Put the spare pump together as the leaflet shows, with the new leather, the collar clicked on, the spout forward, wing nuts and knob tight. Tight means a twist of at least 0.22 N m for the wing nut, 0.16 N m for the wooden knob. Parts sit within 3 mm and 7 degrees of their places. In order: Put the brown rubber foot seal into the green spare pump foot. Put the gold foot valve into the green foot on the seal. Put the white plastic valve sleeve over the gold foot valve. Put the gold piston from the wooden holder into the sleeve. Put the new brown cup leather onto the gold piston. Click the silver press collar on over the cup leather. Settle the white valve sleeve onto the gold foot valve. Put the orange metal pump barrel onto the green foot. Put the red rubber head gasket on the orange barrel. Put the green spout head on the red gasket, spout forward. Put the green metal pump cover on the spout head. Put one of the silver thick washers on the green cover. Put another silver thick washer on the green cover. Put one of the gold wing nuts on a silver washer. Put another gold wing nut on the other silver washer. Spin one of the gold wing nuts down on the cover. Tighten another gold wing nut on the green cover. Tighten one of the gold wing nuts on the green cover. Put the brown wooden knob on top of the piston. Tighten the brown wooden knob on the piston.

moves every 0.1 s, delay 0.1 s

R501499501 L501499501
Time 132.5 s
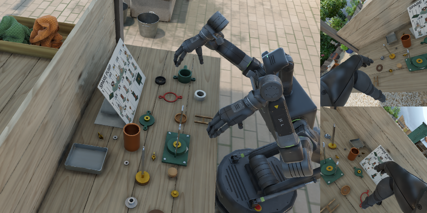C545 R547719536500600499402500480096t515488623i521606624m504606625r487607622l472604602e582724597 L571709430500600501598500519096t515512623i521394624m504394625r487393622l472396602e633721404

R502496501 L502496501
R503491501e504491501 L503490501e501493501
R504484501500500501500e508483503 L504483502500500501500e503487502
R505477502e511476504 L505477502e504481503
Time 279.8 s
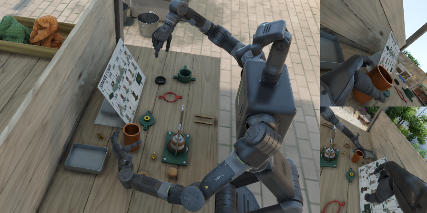C545 R516726564495600492436491424044t515507625i515587625m506543574r490540566l478539559e592724603 L481789482541508591591506458096t515512623i521394624m504394625r487393621l472396602e550768395

L509504515e503504507
L507503511
L504501506
hold
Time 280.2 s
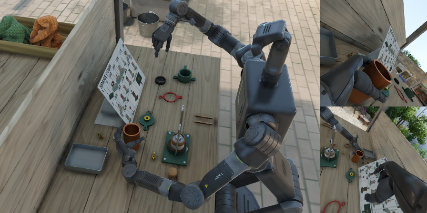C545 R516726564495600492436491424044t515507625i515587625m506543574r490540566l478539559e592724603 L484790487541508591591506458096t515512623i521394624m504394625r487393621l472396602e551770398

hold
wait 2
Lt500497501i500507502m500503500r500503500l500502501
Lt500495502i500510502m500505500r500506500l500503502
Lt500499500i500508501
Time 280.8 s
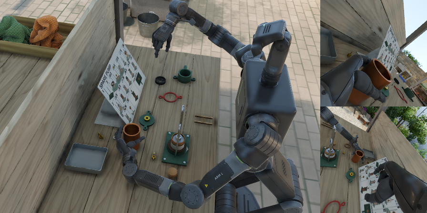C545 R516726564495600492436491424044t515507625i515587625m506543574r490540566l478539559e592724603 L484791488541508591591506458096t515512623i521396624m504394625r487394621l472396603e551770398

Lt500501500i500504500m500505500r500505500
Li500503500m500505500r500506500l500503502
Li500504500m500505500r500506500l500504502
Li500504500m500505500r500506500
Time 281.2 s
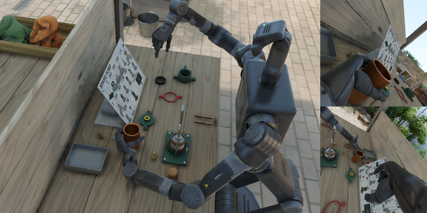C545 R516726564495600492436491424044t515507625i515587625m506543574r490540566l478539559e592724603 L484791488541508591591506458094t515511623i521405626m504401625r487401621l472399604e551770398

Li500503500m500505500r500506500l500502501
Li500504500m500505500r500506500l500502501
Li500504500m500505500r500506500
Li500504500m500505500r500505500l500503501
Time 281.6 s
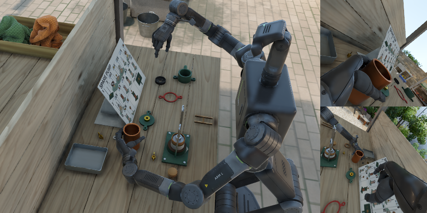C545 R516726564495600492436491424044t515507625i515587625m506543574r490540566l478539559e592724603 L484791488541508591591506458088t515512623i521410626m504407625r487409621l472403606e551770398

Li500504500m500505500r500505500l500504502
Li500504500m500505500r500505500l500502501
Li500499500m500505500r500501500l501505502
Lm500505500l501508501
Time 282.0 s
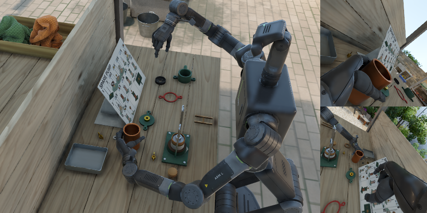C545 R516726564495600492436491424044t515507625i515587625m506543574r490540566l478539559e592724603 L484791488541508591591506458083t515512623i521414626m504414625r487415621l472407608e551770398

Lt500490503i500502500m500501500r500501500l500505501
Lt500476504i500510499m500505499r500503500l500506500
Lt501463503i500517498m500509498r500505500
Lt501460502i500520498m500513498r500506500l500502500
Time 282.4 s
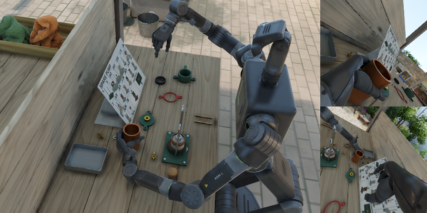C545 R516726564495600492436491424044t515507625i515587625m506543574r490540566l478539559e592724603 L484791488541508591591506458077t515505625i521414625m504414626r487414621l472414609e552770398

Lt500466501i500521498r501507500l500504501
hold
hold
Ll501503501
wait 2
L500495500
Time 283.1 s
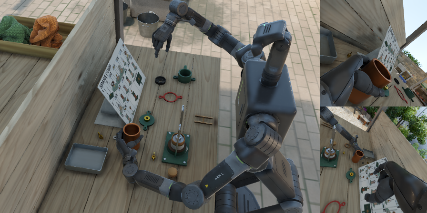C545 R516726564495600492436491424044t515507625i515587625m506543574r490540566l478539559e592724603 L484791488541508591591506459072t516501626i521414625m504414626r488414622l473414609e552770398

L500491500t498468500l500502500
L499484500
L499476499501500500500
L500466499t504469501i500520498l501504501
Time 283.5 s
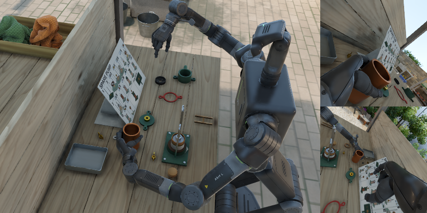C545 R515726564495600492436491424044t515507625i515587625m506543574r490540566l478539559e592724603 L484789488541508591591505459072t510501625i520415625m503414626r487414622l472413609e552770396

L503460499500499501500t507469501
L511459504500497501500
L520459508500495501500e503491474
L526457511500493501500e502487471
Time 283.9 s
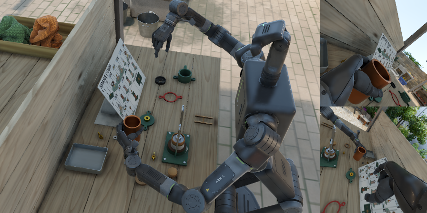C545 R516726564495600492436491424044t515507625i515587625m506543574r490540566l478539559e592723603 L486775489538508592592506462072t512501625i520415625m503415626r487414622l472414609e552767390

L525451510500493501500t507469501r500507499l501503500e494477470
L520445507500495501500e484465472
L515443503500497500500e475452474
L510442499e473445477
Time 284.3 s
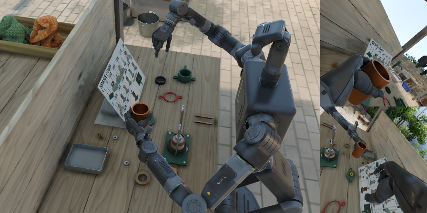C545 R516726564495600492436491424044t515507625i515587625m506543574r490540566l478539559e592724603 L494757493530509595595506470072t514501625i519415625m503415626r487415622l472415609e550759378

L509443497r501507499l500504501e474440480
L509441495e478435482
L510441494500500500500e482432483
L512441493l501502500
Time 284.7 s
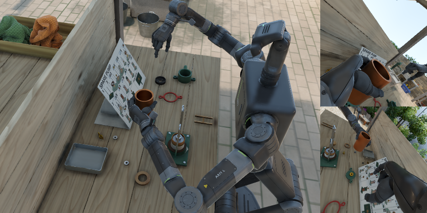C545 R515726564495600492436491424044t515507625i515587625m506543574r490540566l478539559e592724603 L498736493529508595595506470072t514501625i519415625m503415626r487415622l471415610e541736369

L515443493500499500500
L517444492t502465500i501519498m501510498r501505500
L519456493
L518461495e506451495
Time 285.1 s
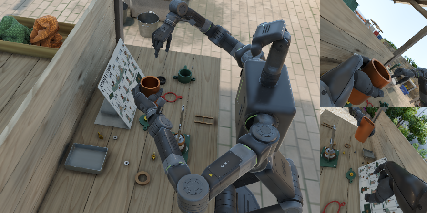C545 R516726564495600492436491424044t515507625i515587625m506543574r490540566l478539559e592724603 L504716490528508596596506471071t513501625i519414625m503415626r487414622l471415609e539711364

Re500500500 L517467497e506455498
L515474498t506466501l501504501e507464498
L513479498499499500500e507474498
L508486497e505484500
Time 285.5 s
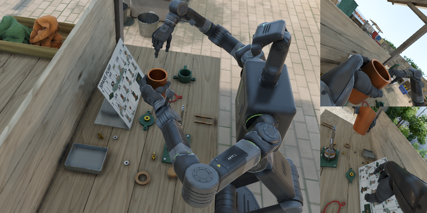C545 R516726564495600492436491424044t515507625i515587625m506543574r490540566l478539559e592723603 L511706490528508596596506471072t512501625i519414625m503414626r487414622l471414609e541695363

L504492498e502493501
Lt505466500r501505499l501502500e500498502
Le500498501
Le500498502
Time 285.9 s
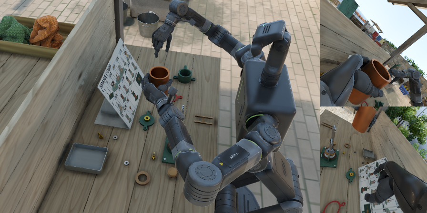C545 R516726564495600492436491424044t515507625i515587625m506543574r490540566l478539559e592723603 L512704489527508596596505472071t513500625i519414625m503414626r487413621l471414609e542692362

Lt506467500m501512498l500504501e500498502
Le500498502
Le500498502
Le500498502 B499500500
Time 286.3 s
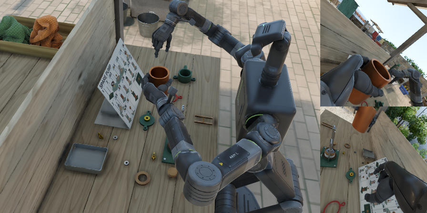C545 R516726564495600492436491424044t515507625i515587625m506543574r490540566l478539559e592723603 L512704489528508596596506472071t514500626i519413625m503414626r487413621l471414609e542692362

Le501496500 B491501500
Le501496500 B476501500
Le500497502 B461502500
Le500499500 B452502501
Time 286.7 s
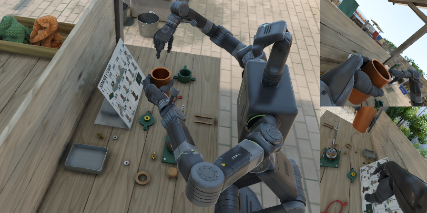C545 R520727563496600492436492424044t515507625i515587625m506543574r490540566l478539559e596724603 L515705488528508596596505472071t514499626i519413625m503414626r487413621l471414609e547691361

Le499497503 B450503501
B456503500
B468502500
B485501500
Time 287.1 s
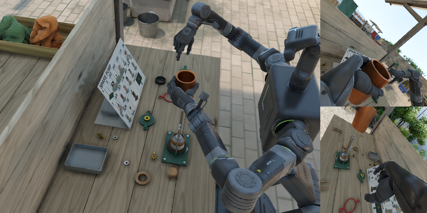C545 R543725558494600493436491424044t515507625i515587625m506543574r490540566l478539559e616723599 L540703484527508596596506472071t514500626i519413625m503414626r487414621l471415609e566691357

hold
Lt504468500r500506500l502502500
hold
hold
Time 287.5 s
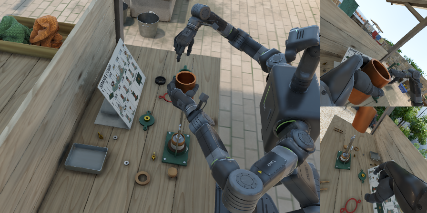C545 R541727558496600492436491424044t515507625i515587625m506543574r490540566l478539559e618724597 L537704484527508596596505472071t514499626i519413625m503414626r487413621l471414609e569692357

hold
Ll501504501
hold
hold
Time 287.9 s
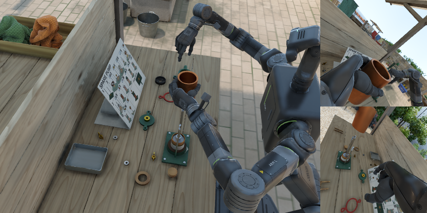C545 R543726558495600492436491424044t515507625i515587625m506543574r490540566l478539559e619723598 L540703484527508596596506472071t514500625i519413625m503414626r487414622l472414609e570691357

hold
Li502521498l500502500
L503497499
L502499499
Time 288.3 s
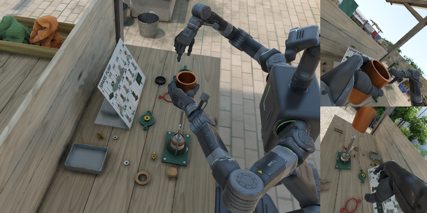C545 R543726558495600492436491424044t515507625i515587625m506543574r490540566l478539559e619723598 L539704484527508596596506472071t514500625i519413625m503414626r487414622l471414609e570691357

L501504500500501500500l500504501
L500508501e496507503
L500511501e496507503
L500510500e497509501
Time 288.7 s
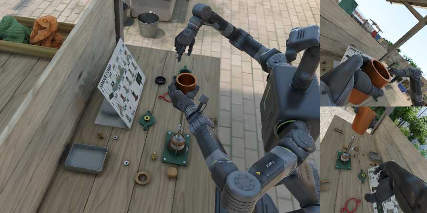C545 R543726558495600492436491424044t515507625i515587625m506543574r490540566l478539559e619723598 L539707484528508596596506471071t514500625i519413625m503414626r487414622l471415609e569694357

L501509498e498509500
L501503498e499504500
L502498498e500499500
Le500497501
